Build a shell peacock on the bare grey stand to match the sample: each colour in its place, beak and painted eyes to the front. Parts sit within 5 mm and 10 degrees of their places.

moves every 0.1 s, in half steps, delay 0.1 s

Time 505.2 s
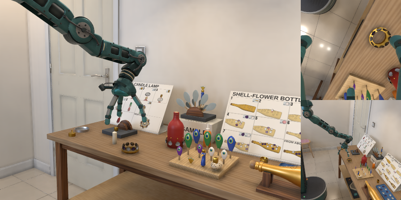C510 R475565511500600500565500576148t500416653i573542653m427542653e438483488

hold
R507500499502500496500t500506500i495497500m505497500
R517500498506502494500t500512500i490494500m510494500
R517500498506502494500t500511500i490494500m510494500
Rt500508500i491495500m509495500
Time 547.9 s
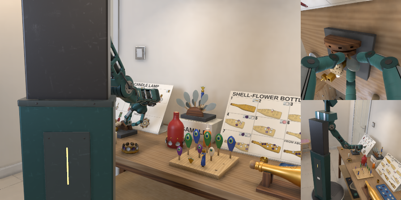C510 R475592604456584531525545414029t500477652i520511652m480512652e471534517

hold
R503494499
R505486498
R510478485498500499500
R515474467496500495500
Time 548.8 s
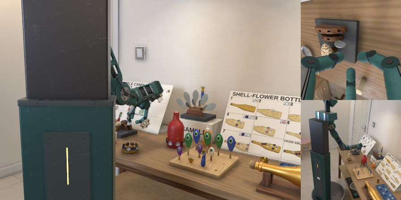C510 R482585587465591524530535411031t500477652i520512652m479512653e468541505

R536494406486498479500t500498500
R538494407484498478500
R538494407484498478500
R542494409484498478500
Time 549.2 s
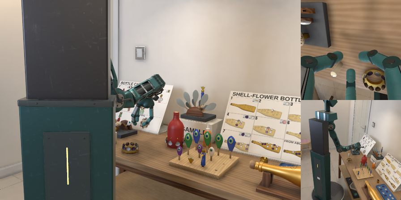C510 R491583566480597514535520409034t500475652i522513652m478513653e464545495

R543494410483498477500
R547496412480498478500
R549496413483498477500
R553494413483498477500
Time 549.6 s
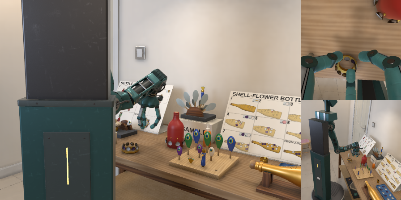C510 R501582546497600502537503407034t500475652i522513652m478513653e461547489

R555496414483498477500
R556496416483498477500
R559496418481498476500
R563496420483498477500
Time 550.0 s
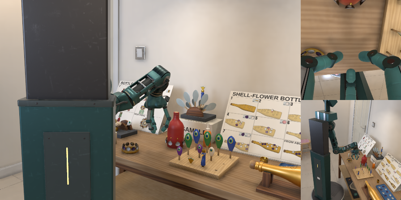C510 R514581526514599490537485408034t500475652i522513652m478513653e460548485

R565498424484498478500
R566502426484498480500
R561510437485498481500
R550520452488498484500
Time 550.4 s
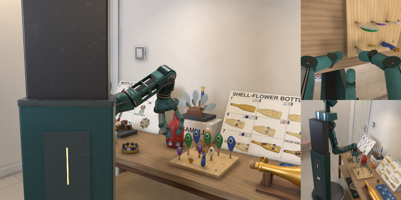C510 R528582510528594479535470411034t500475652i522513652m478513653e461548482

R533526468491498491500
R517526484496500495500
R507518495
R501508498
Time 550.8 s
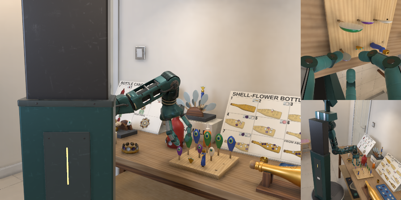C510 R532587505532592476534465413034t500475652i522513652m478513653e461548482

hold
hold
hold
R499506502
R499516502
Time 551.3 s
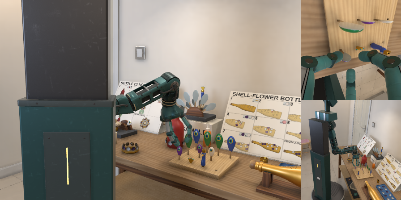C510 R532587505532592476534465413034t500475652i522513652m478513653e461548482

R500528500
R500534500
R500528500501500498500
R499518502
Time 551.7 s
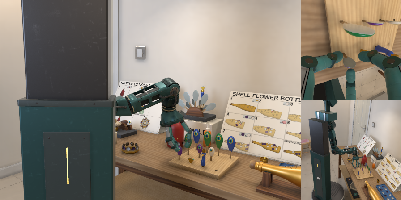C510 R532594505532591476534465413034t500475652i522513652m478513653e459548481

R499508502
R500502500
hold
Rt500505500i496498500m505497500
hold
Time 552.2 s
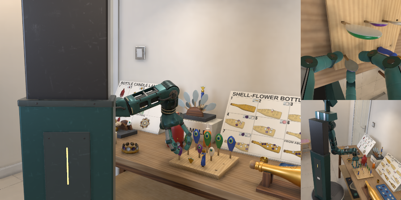C510 R532595506533591476534465413032t500476652i521512652m479512653e459548481

Rt500505500i496498500m505497500
Rt500505500i496498500m505497500
Rt500505500i496498500m505497500
Rt500505500i496498500m505497500
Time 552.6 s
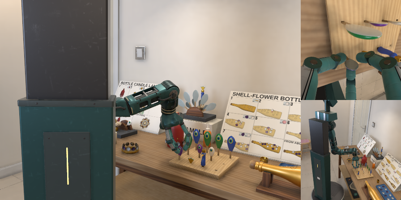C510 R532595506533591476534465412019t500483652i516509652m485509653e459548481

Rt500505500i496498500m505497500
Rt500505500i496498500m503498500
Rt500505500i496498500m500500499
Rt500505500i496498500m500500499
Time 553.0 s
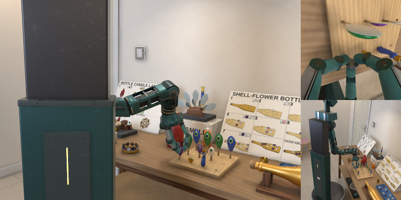C510 R532595505533591476534465412010t500489653i512507653m487507654e459548481

Rt500499500i495497500
Ri495497500
Rt500501499i499499499m502499499
Rt500509497i493496495m509495495
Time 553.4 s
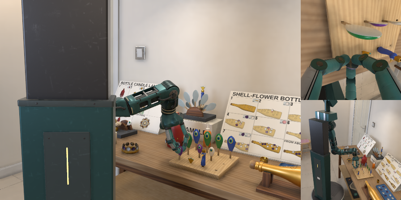C510 R532595506533591476534465412008t500489653i509505653m486508653e459548481

Rt500514494i486492491m516491491
R500494500t500515492i482490487m521488487
R500484500i483490488
R499472502
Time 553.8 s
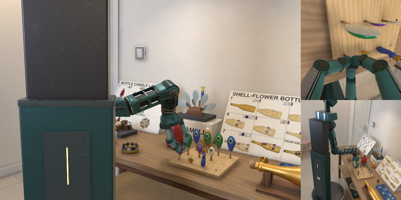C510 R532593506533591476534465412002t500494651i507504651m488507652e459548481

R495462504
R483458516499500502500
R464460533501500503500
R449466550502502505500
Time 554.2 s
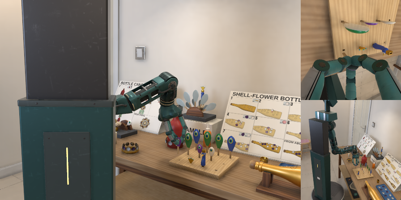C510 R528584509532592477534466412002t500494651i507504651m488507652e459548482

R437472564503502506500
R432478573505502507500
R432484577505502507500i483492489m521489487
R435490579505502507500i483492489m521489487
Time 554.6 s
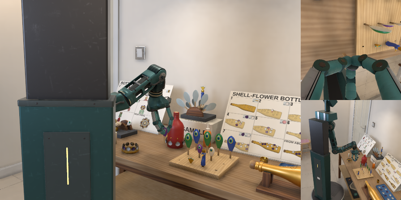C510 R514579525528594479534470411002t500494651i507504651m488507652e457548485

R436494582505502507500i483492489m521489487
R440496583505500507500i483492489m521489487
R442498584505500507500i483492489m521490487
R444500588505502507500i483492489m521490487
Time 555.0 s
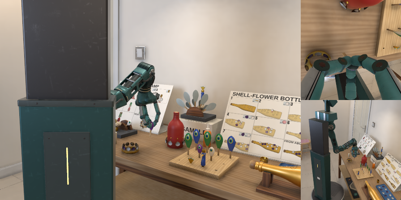C510 R501578543523596481535474410002t500494651i507504651m488507652e457547491

R444500588504502509500i483493489m521490487
R448500590505502507500i483493489m521490487
R450498589505500507500i483493489m521490487
R452496590505500507500i483493489m521490487
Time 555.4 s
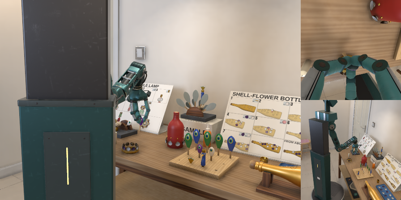C510 R489578563518597483535478409002t500494651i507504651m488507652e458544502

R455494594506502506500i483493489m521490487
R456492595506502506500i483493489m521490487
R457490593506500506500i483493489m521490487
R459490594506500506500i483494489m521490487
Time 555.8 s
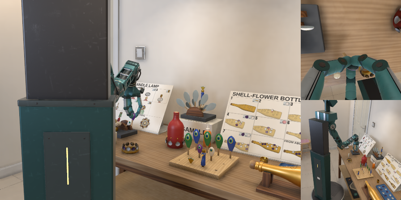C510 R479577584513598486535482408002t500494651i507504651m488507652e458538516

R461492595504502505500i483494490m522490487
R466498590504502505500i483494490m522490487
R471508575504500505500i483494490m522490487
R478516554i483494490m521491487
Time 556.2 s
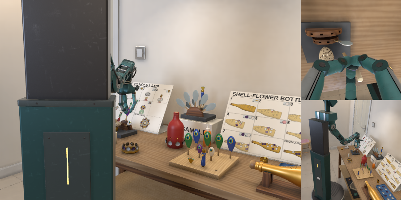C510 R471577603510599488534485407002t500494651i507504651m488507652e457528530

R487520529i483494490m521491487
R494516511i483494490m522491487
R499508502502500501500i483495490m522491487
Ri483495490m522491487
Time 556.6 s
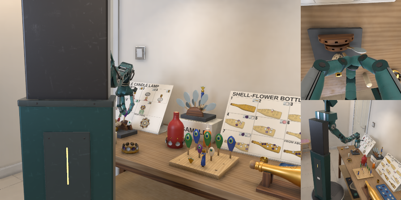C510 R469580608509599489534486407002t500494651i507504651m488507652e457526533

Ri482495490m522491487
Ri482495490m522491487
R500502500503500499500i482495490m522491487
R501506503507502499500i482495490m522491487
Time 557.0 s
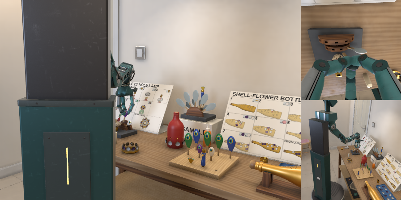C510 R469580608509599490534487407002t500494651i507504651m488507652e457526533

R500508504510504498500i482495490m522491487
R501510503507504499500i482495490m522491487
R499510502i482495489m522491486
R498510504i483496489m522491486
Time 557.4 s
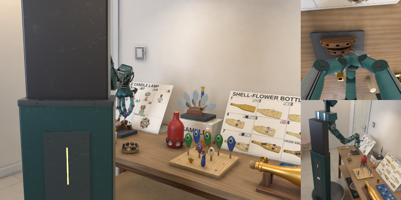C510 R470582608510599494532491406002t500494651i507504651m488507652e456528531

R498510504i483496490m522491487
R497512501i483496490m522492487
R497510501t500512493i483496490m522492487
R497510501i483496491m522492487
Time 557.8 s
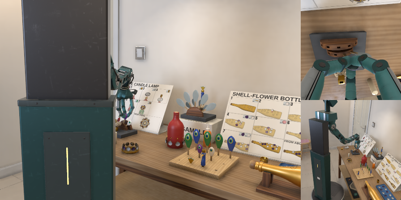C510 R469585609510599494532491406002t500494651i507504651m488507652e456528531

R496510503i483496491m522492487
R496510503i482496490m522492486
R499506502i482496490m523492487
Ri482496490m522492487
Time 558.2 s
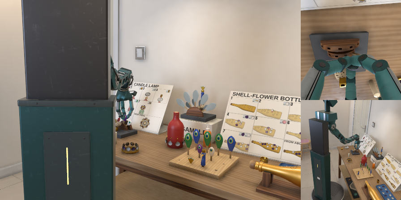C510 R469586609510599494532491406002t500494651i507504651m488507652e456528531

Rt500511494i483496491m522492487
Ri482496490m522492487
Ri482496490m522492487
Ri484495491m521491488
Rt500505497i492498496m511496495
Rt500499500i500500501m501500500
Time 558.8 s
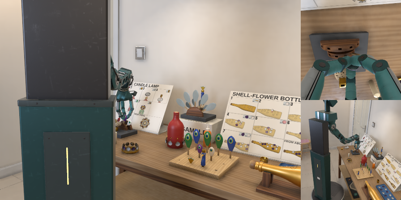C510 R469586609510599494532491406002t500494651i507504651m488507652e456528531

Ri501500500m499500500
Rt500499500i501501500m499501500
Rt500498499i502501499m499501499
Rt500497499i503502499m498501499
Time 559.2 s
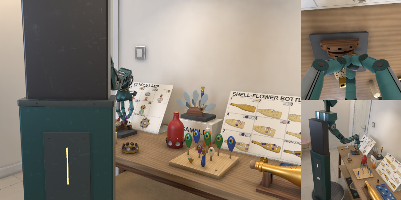C510 R469587609510599494532491406006t500492652i508505652m486508653e456528531

Rt500489500i510506500m492504499
Rt500487501i511506501m492505500
Rm495503500
Rt500495501m499500501
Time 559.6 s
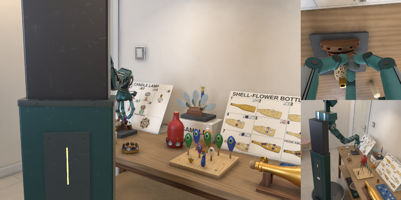C510 R469587609510599494532491406027t500480652i518510652m479512652e456528531

R500492500
R500482500
R511472492m501499500
R528464481501500503500
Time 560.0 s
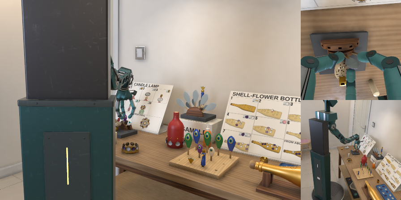C510 R469584609510599494532492406030t500477652i520512652m479512653e456528531

R549462463
R569462446503498504500t500499500i501500500
R580464438503498506500t500498500i502501500m498501500
R583466433502498505500
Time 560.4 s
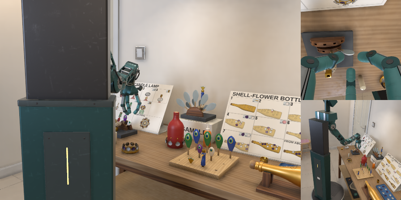C510 R481576600507600497533494406031t500476652i520512652m480512653e463533523

R581466432502498505500
R580466431502498505500
R579462429502498505500
R575462427502498505500
